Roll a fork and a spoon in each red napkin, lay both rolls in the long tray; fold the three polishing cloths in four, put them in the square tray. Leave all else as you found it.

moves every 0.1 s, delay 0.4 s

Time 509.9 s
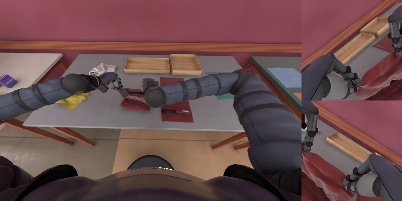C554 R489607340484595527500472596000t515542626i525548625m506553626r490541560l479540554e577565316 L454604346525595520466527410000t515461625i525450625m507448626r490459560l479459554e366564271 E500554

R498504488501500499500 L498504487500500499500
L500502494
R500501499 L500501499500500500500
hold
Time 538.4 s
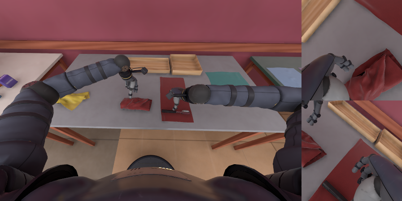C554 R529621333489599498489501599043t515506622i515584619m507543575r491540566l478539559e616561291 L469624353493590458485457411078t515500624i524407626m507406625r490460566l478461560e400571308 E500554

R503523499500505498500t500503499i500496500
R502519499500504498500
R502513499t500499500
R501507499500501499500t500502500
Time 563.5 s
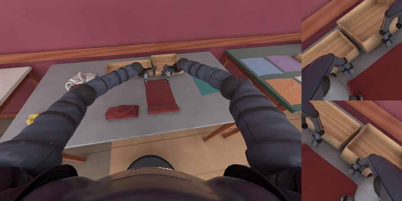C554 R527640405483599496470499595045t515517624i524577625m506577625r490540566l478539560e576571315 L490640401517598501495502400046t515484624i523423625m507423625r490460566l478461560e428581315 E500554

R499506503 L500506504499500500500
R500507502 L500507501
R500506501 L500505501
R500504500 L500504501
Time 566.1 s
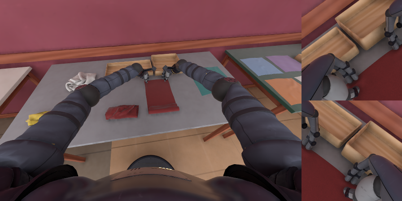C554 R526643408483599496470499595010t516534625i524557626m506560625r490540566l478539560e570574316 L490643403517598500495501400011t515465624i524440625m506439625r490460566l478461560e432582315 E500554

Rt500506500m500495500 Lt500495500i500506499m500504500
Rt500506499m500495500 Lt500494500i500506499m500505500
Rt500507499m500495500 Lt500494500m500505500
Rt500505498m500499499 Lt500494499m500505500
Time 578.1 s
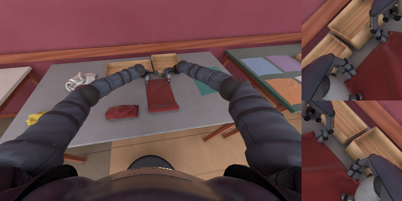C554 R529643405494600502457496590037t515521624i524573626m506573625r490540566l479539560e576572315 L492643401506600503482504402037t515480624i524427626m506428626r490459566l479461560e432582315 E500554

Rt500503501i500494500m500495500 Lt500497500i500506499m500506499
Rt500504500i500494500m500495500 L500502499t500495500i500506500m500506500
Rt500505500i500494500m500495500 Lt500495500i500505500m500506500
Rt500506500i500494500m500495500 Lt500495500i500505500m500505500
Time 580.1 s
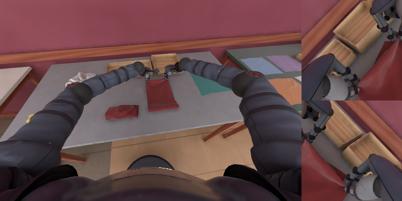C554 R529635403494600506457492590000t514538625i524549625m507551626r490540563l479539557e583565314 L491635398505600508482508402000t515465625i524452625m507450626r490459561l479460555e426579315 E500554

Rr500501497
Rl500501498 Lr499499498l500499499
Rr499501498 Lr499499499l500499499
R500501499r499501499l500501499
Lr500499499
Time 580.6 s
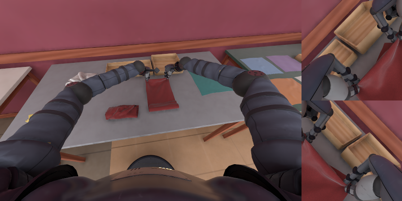C554 R529634403494600506457492590000t514538625i524549625m507551626r491540558l479540553e584565314 L491634398505600508482508402000t515465625i524452625m507450626r490459557l479460552e426578315 E500554

Rr500502499l500501499 Lr500499499
hold
hold
hold
hold
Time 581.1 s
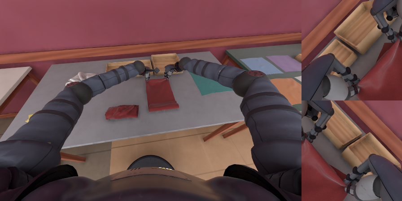C554 R529634403494600506457492590000t514538625i524549625m507551626r490542556l478541551e584565314 L491634398505600507482508402000t515465625i524452625m507450626r490457556l478459551e426578315 E500554

hold
R500502500 L500502500
R500505501499500500500 L500505500
R499508501498501500500 L500508501499500500500
R499510502498501500500 L499509501498500500500
R499510502498501500500 L499509501
R499510501498501500500 L500509501499500500500
R500507501 L501507500
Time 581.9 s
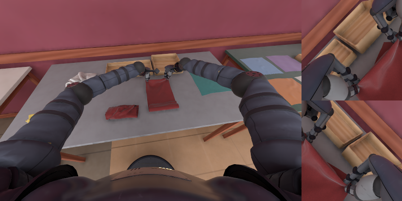C554 R529636403494600505457493590000t514538625i524549625m507551626r490543556l478542551e583566314 L491635398505600507482508402000t515465625i524452625m507450626r490457556l478458551e426579315 E500554

R500505501499500500500 L500504500499500500500
L500502500
hold
hold
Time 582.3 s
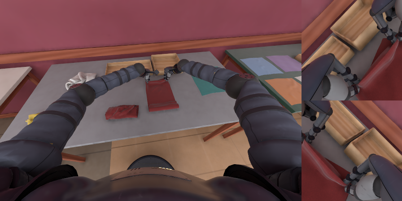C554 R529640404494600502459496591000t514538625i524549625m507551626r490543556l478542551e580568314 L491640399505600505482506402000t515465625i524452625m507450626r490457556l478458551e428580315 E500554

hold
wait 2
R499500503t502512496i499497499m499496498r500500501l500500501
R498500506499501499500t501496499i501511502m500511500r500498503l501498502
R497500509498502499500t501479500i502526502m500523500r500499505l501498505
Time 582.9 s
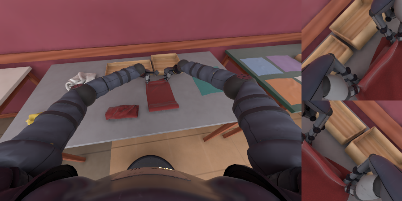C554 R529641404494600501458496591000t514538625i524549625m507551626r490543556l478542551e579570315 L491640399505600504482505402000t515465625i524452625m507450626r490457556l478458551e429581315 E500554

R496500511499502500500t500472500i500530500m500526500r500499505l501498507 L499500500
R497501508499502500500i499522499m500521500r500499504
R499500505i498512498m500511499r500500502
Rr500500502l500500502
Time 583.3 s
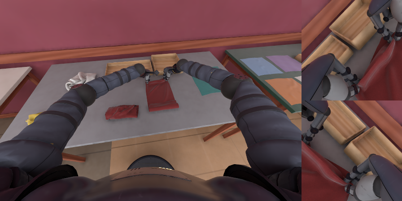C554 R528641406494600500459498591003t515538625i525554626m507557626r490542558l478540552e576570315 L491640399505600504482505402000t515465625i524452625m507450626r490457556l478458551e429581315 E500554

Rr500500502
Rm500502500
Rr500500502
Rm499502500r500499501
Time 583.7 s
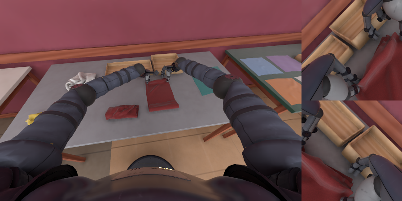C554 R528641409494600499461499592055t515512625i524582625m507582625r490541563l479539558e570571317 L491640399505600504482505402000t515465625i524452625m507450626r490457556l478458551e429581315 E500554

Rr500499501
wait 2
R499501500
R498502500500499500500
R497504500499498500500
R496505500499497500500
R497505499500497500500m501500501
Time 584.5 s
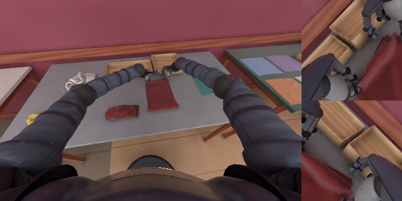C554 R528641409494600499461499592057t515511625i524583625m506583625r490540566l479539560e570571317 L491640399505600504482505402000t515465625i524452625m507450626r490457556l478458551e429581315 E500554

R498504499500498500500
hold
Rm500499500
hold
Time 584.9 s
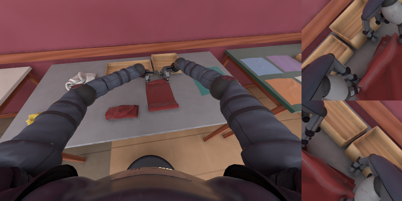C554 R526643409494600498458499591058t515511625i524583625m506584625r490540566l479539560e567573317 L491640399505600504482505402000t515465625i524452625m507450626r490457556l478458551e429581315 E500554

Rm500499499
Rt501500499i500499500m500498499
R500501499t501504500i500494501m500495500
R501501497t501505500i500494500m500495500
R502500495i500495500m500495500
R503501495t500504500i500494500m500495500
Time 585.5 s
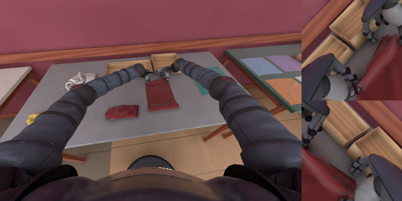C554 R526643409494600498457499590057t514511625i524583625m506583625r490540566l479539560e566573317 L491640399505600504482505402000t515465625i524452625m507450626r490457556l478458551e429581315 E500554

R503501495t500504500m500495500
R502501494t500504500i500495500m500495500
R503501495t500503500i500494500m500495500e509495499
R503501495t500503500i500494500m500495500
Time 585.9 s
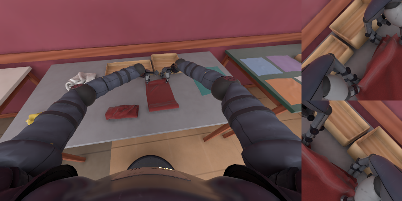C554 R526643407495600498457499590046t515516624i524577625m506577625r490540566l479539560e569573316 L491640399505600504482505402000t515465625i524452625m507450626r490457556l478458551e429581315 E500554

R502501496t500503500i500494500m500495500
Rt500503500i500494500m500495500
Rt500503500i500494500m500495500
Rt500503500i500494500m500495500
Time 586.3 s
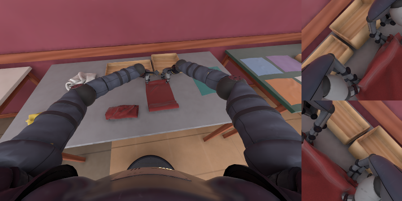C554 R527644405495600498457499590033t515522624i524569626m506570625r490540566l479539560e573572316 L491640399505600504482505402000t515465625i524452625m507450626r490457556l478458551e429581315 E500554

Rt500504500i500494499m500495500
Rt500504500i500494499m500495500
Rt500504500i500494500m500495500
Rt500504500m500495500
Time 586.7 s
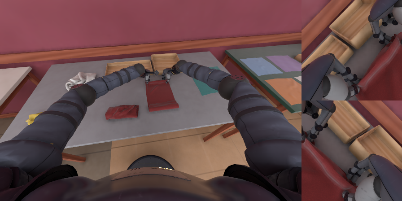C554 R528644404495600498457499590022t515525624i524562626m506564625r490540566l479539560e575571316 L491640399505600504482505402000t515465625i524452625m507450626r490457556l478458551e429581315 E500554

Rt500504500i499495500m500495500
Rt500505500i499494499m500495500
Rt500505500i500494499m500495500
R500500500t500505500m500495500 L500499500
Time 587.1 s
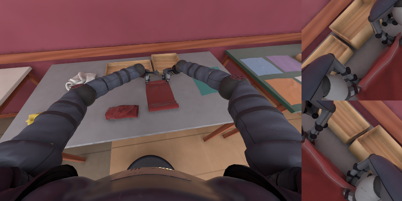C554 R528644404494600498457499590012t515529624i524555626m506558625r490540566l479539560e575571316 L491640399505600504482505402000t515465625i524452625m507450626r490457556l478458551e429581315 E500554

R501497500501500500500t500506500i500497499m500495500 L500497500
R501493499502500500500t500507499m500495499 L500494500501500500500
R501488499503500500500t500508499m500496499 L500492499
R501486498503500500500t500505499i499500500m499497499 L500490498501500500500
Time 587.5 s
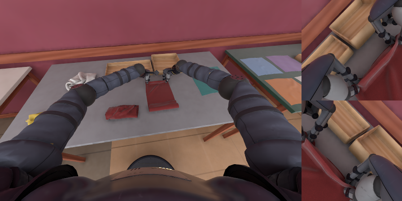C554 R528643404494600498457499590002t515533625i524549625m507552626r490540566l479539560e575571316 L491640399505600504482505402000t515465625i524452625m507450626r490457556l478458551e429581315 E500554

R500486498502500501500t501510497i498498499m499495497r500500499l500500499 L501490498501500500500e496493502
R501485498502500501500t501514495i498495498m499492496r500500497l501500497 L500490498501500500500
R501486498502499500500i498494498 L500490499501500500500
R501488498502500500500r500500497l501501497 L500491499501500500500
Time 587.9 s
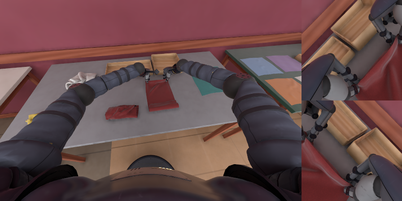C554 R528640404495600501457497590000t515535625i525549625m507550627r490540566l479539560e578569315 L491638398505600505482506402000t515465625i524452625m507450626r490457556l478458551e428580315 E500554

R500490498502500501500r500500497l501500497 L500493499
R500494499r500500497l500500498 L500495499
Rr500500497l500500498
Rr500500497l500500498
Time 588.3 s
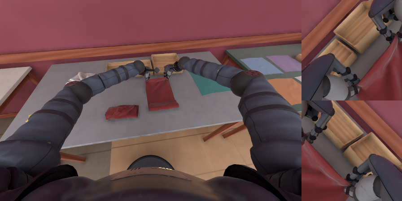C554 R528634403494600504457493590000t515535625i524549625m507549626r490540563l479539557e582565314 L491633398505600507482508402000t515465625i524452625m507450626r490457556l478458551e425578315 E500554

R500500500l500501498
Rr500501498l500501498
R500498498 L500498499
R501491495501500500500r499501499l500501499 L501491496501500500500
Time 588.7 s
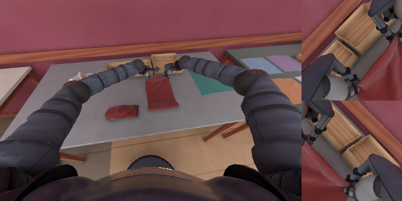C554 R528632403493600506457492590000t515535625i524548625m507549626r491540559l479539554e584563314 L491631397505600507482508402000t515465625i524452625m507450626r490457556l478458551e425577316 E500554

R501484492502500500500r499501499e512486497 L501484492502500500500
R502478489502500500500l500501499e516482494 L501478489502500500500
R501474487502500500500r500502499e517482493 L501474487502500500500
R501473486502500500500 L501473487502500501500
R501474486502500501500 L502475486502500501500
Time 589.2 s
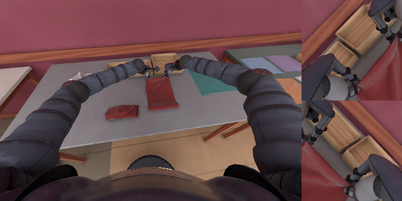C554 R529629401493600507457491590000t515535625i524548625m507549626r490541557l479541552e586562313 L492629396505600508481509402000t515465625i524452625m507450626r490457556l478458551e424576315 E500554

R502476484501501501500 L502476484501499499500
R503478481500501501500 L502478481500498498500
R503479479499501502500 L503479479500498498500e491492499
R503479478499502503500 L503480478500498498500e491491499
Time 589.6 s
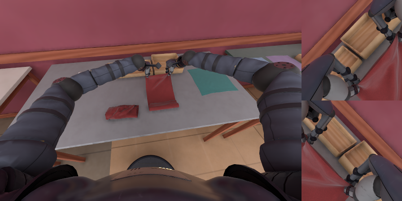C554 R529618396493599511457487589000t515535625i524548625m507549626r490543556l478542551e593555311 L492618391504599512482513403000t515465625i524452625m507450626r490457556l478458551e419573315 E500554

R504481477498502502500 L503481478499498498500e492492499
R504481478498502502500 L502481478499498498500
R503481478499502502500 L503481477499499498500
R503482477499501502500e515489486 L503483476499499498500
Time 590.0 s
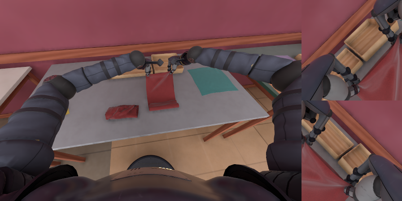C554 R530608387491599511459486590000t515535625i524548625m507549626r490543556l478542551e601550306 L493608382507599513485514402000t515465625i524452625m507450626r490457556l478458551e414570315 E500554

R503486475498501501500 L503486475498499499500
R503489473497501500500 L503488474497499500500
R504491472496500500500 L504490473497500500500
R504491473 L504491473497500499500
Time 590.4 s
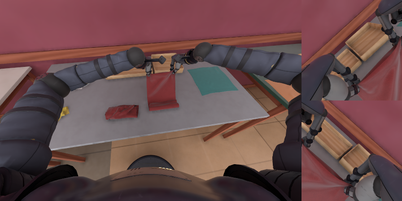C554 R532599377488599510463486592000t515535625i524548625m507549626r490543556l478542551e608546300 L495599372510599513488514402000t515464625i524452625m507450626r490457556l478458551e411567314 E500554

R503491473497500499500 L504491473497500500500
R503491474497500499500 L503492474497500500500
R502493481 L502494481
R501497488498499500500 L502496489498500500500e499496501
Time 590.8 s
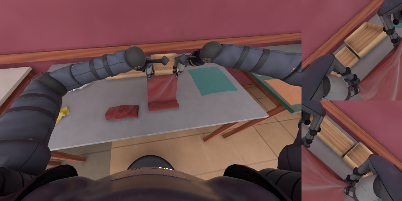C554 R533595365487599506464489593000t515535625i524548625m507549626r490543556l478542551e614543294 L496595360511599510489511401000t515464625i524452625m507450626r490457556l478458551e410565314 E500554

R501499495e501495498 L501498495e500495502
L500500499
hold
hold
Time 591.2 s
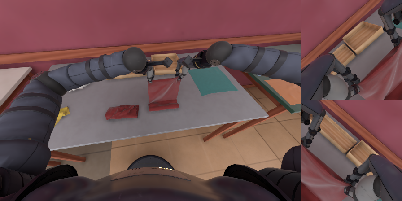C554 R534592355488599504463492593000t515535625i524548625m507549626r490543556l478542551e618542289 L497592351511599507489508401000t515464625i524452625m507450626r490457556l478458551e410565314 E500554

hold
hold
R500500499 L500500499
R500499495499500500500 L501500494
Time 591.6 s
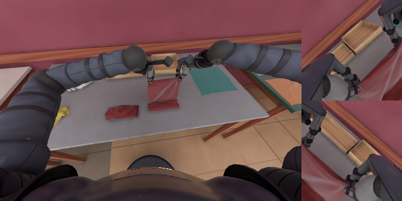C554 R535591354488599503463493593000t515535625i524548625m507549626r490543556l478542551e618540288 L497591350511599505489507401000t515464625i524452625m507450626r490457556l478458551e410563314 E500554

R501497489498500500500 L502499489499500500500
R502496483498500499500 L502498483497500500500
R503496480497500499500 L503498479497500499500
R503496478497500500500 L503499478497500499500
R503497478497500500500 L502500479496500500500
R503500479497500499500 L503501479497500500500
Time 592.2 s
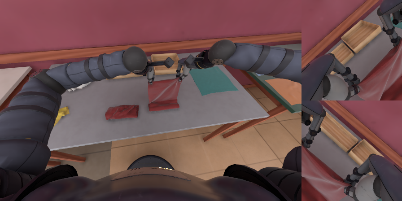C554 R535591352488599501463494593000t515535625i524548625m507549626r490543556l478542551e619540287 L498591347511599505489506401000t515464625i524452625m507450626r490457556l478458551e411563314 E500554

R503502479497500499500 L503503479497500500500
R503503479497500500500 L503504479
R503505479497500500500 L503505479498501500500e505501501
R503506479 L503505479497501500500e505502501
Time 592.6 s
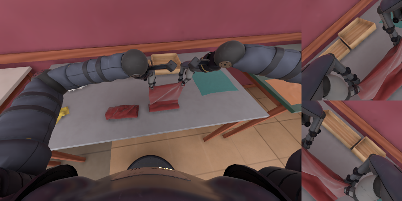C554 R536589343488599497463498593000t515535625i524548625m507549626r490543556l478542551e622540282 L499590338512599500489501401000t515464625i524452625m507451626r490457556l478458551e412564315 E500554

R502505480498500500500 L502505480e506503501
R502504484498500499500 L502504484498500500500e503498502
R501503490498500499500 L501503490e500493502
R501501496 L500501496
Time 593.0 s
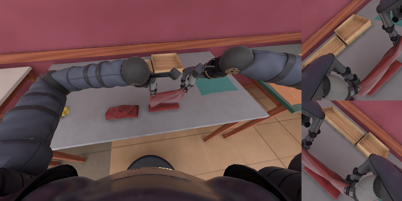C554 R537591333489599493463502593000t515535625i524548625m507549626r490543556l478542551e625541278 L500592328512599496489498401000t515465625i524452625m507451626r490457556l478458551e414565315 E500554

R500500499 L500500499
hold
hold
hold
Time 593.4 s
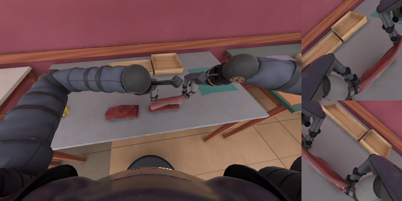C554 R538592326490599491463505593000t515535625i524548625m507549626r490543556l478542551e627542275 L501594321513599494488495401000t515465625i524452625m507451626r490457556l478458551e415564316 E500554

R500504495499500500500 L500504495499500499500
R501508490497500500500 L501508490497500499500
R502511486496500500500e502500495 L502511487496500500500e502501500
R502513484495500499500 L502513485495500500500e500494501
R502515484495500499500 L502514484495500499500e500499500
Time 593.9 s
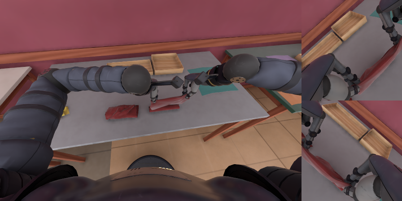C554 R538592326490599490463505593000t515535625i524548625m507549626r490543556l478542551e627542275 L501594321512599494488495401000t515465625i524452625m507451626r490457556l478458551e415564316 E500554

R502517485496500500500 L502515485496500499500e503509499
R502518489497500500500 L502518488497500500500e503511499
R502521492 L501520491
R501522493 L501522493
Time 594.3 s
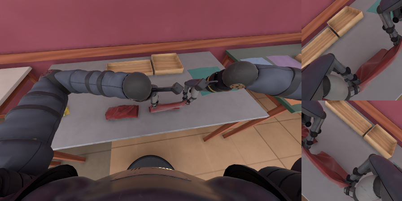C554 R539597320490598485463511592000t515535625i524548625m507549626r490543556l478542551e628543273 L502599315513598488488489401000t515465625i524452625m507451626r490457556l478458551e415564316 E500554

R500522494 L501522494
R500523495501500500500 L500522495
R501523496502500500500 L500522496502500500500
R501523497503500500500 L500522497503500500500
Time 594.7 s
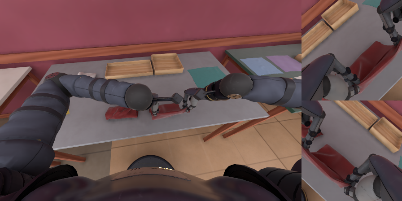C554 R540606314491598480464515592000t515535625i524548625m507549626r490543556l478542551e628546272 L503607309514598484489485402000t515464625i524452625m507451626r490457556l478458551e416569316 E500554

R500523498503500500500 L500522497503500500500
R500523499503500501500 L500522498503500500500e500510497
R500523499503500501500 L500522499503500500500e501509497
R501522499503500500500 L500522499503500500500e501510496
